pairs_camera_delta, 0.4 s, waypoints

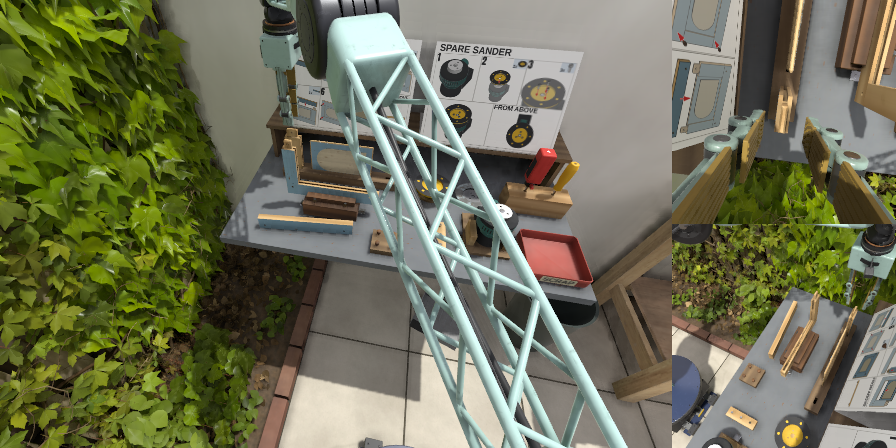R -147 -355 1018, 0 66 75, -20 74 -64, 46. Camera 1582, 0 -66 -75

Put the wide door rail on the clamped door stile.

position x=+1 y=+73 z=+90 rotation rx=+0.2 ry=+0.0 rz=+0.0
